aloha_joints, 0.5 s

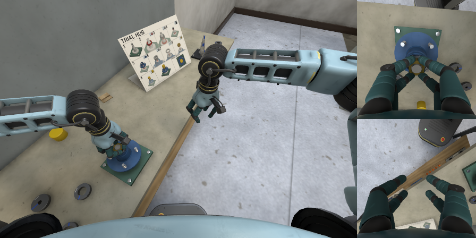R joints 98 34 -102 103 -85 81 133, 455 -96 181, 0 0 -100, -43 90 0, 38, tips 19 -27 131, 19 27 131, -19 28 131, -19 -27 132. L joints 105 66 -119 135 -96 75 -137, 343 216 138, 0 0 -100, -91 42 0, 5, tips 19 11 130, 19 -10 132, -19 -10 130, -19 11 132. Torso joints 780. Base. Camera 127 0 620, 57 -1 -82, -2 -100 0
[1.833, 1.160, -2.072, 2.354, -1.684, 1.310, -2.393, 0.04, 0.019, 0.011, 0.130, 0.019, -0.010, 0.132, -0.019, -0.010, 0.130, -0.019, 0.011, 0.132, 1.715, 0.586, -1.785, 1.790, -1.480, 1.415, 2.315, 0.34, 0.019, -0.027, 0.131, 0.019, 0.027, 0.131, -0.019, 0.028, 0.131, -0.019, -0.027, 0.132, 0.780, 0.000, 0.000, 0.000]

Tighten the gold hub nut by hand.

[1.847, 1.156, -2.088, 2.349, -1.677, 1.303, -2.930, 0.00, 0.019, 0.004, 0.127, 0.019, 0.010, 0.123, -0.019, 0.003, 0.124, -0.019, -0.008, 0.123, 1.714, 0.585, -1.786, 1.790, -1.482, 1.414, 2.315, 0.34, 0.019, -0.027, 0.131, 0.019, 0.028, 0.131, -0.019, 0.028, 0.131, -0.019, -0.027, 0.132, 0.781, 0.000, 0.000, 0.000]
